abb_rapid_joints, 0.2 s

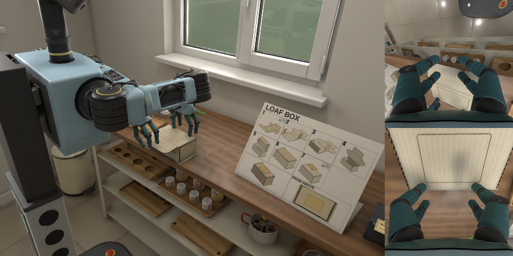R joints 91 7 -108 69 97 -73 -34, 512 -1 92, -1 0 -100, -8 100 0, 81, tips 19 -49 131, 19 49 131, -19 49 131, -19 -49 131. L joints 69 39 -93 130 60 -65 7, 321 -8 97, 9 -40 -91, -4 91 -41, 34, tips 18 25 131, 19 -25 131, -19 -25 131, -19 26 131. Torso joints 705. Base. Camera -220 -857 718, 59 65 -48, 75 -66 2
T_ROB_R: MoveAbsJ [90.5,7.1,-108.2,69.1,97.4,-73.4,-33.6], vmax, fine, tool0;
T_ROB_R: g_MoveTo 81.4;
T_ROB_R: Set_thumb [18.9,-48.5,131.4];
T_ROB_R: Set_index [18.6,49.1,131.4];
T_ROB_R: Set_middle [-18.6,48.6,131.3];
T_ROB_R: Set_ring [-18.6,-48.5,131.3];
T_ROB_L: MoveAbsJ [69.0,38.6,-93.3,130.2,59.7,-64.7,7.5], vmax, fine, tool0;
T_ROB_L: g_MoveTo 33.9;
T_ROB_L: Set_thumb [18.1,25.1,131.3];
T_ROB_L: Set_index [18.6,-25.0,131.3];
T_ROB_L: Set_middle [-18.6,-25.2,131.3];
T_ROB_L: Set_ring [-18.6,26.5,131.0];
Set_torso [705.0];
Set_base [0.0,0.0,0.0];

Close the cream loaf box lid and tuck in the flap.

T_ROB_R: MoveAbsJ [90.2,7.1,-108.5,69.0,97.0,-72.8,-33.7], vmax, fine, tool0;
T_ROB_R: g_MoveTo 68.7;
T_ROB_R: Set_thumb [18.9,-42.5,131.4];
T_ROB_R: Set_index [18.6,38.1,131.4];
T_ROB_R: Set_middle [-18.6,37.6,131.3];
T_ROB_R: Set_ring [-18.6,-37.5,131.3];
T_ROB_L: MoveAbsJ [67.4,38.4,-94.6,128.3,57.9,-63.0,6.4], vmax, fine, tool0;
T_ROB_L: g_MoveTo 34.0;
T_ROB_L: Set_thumb [18.2,25.0,131.4];
T_ROB_L: Set_index [18.6,-24.9,131.3];
T_ROB_L: Set_middle [-18.6,-24.5,131.3];
T_ROB_L: Set_ring [-18.6,25.2,131.1];
Set_base [0.1,-0.1,0.0];
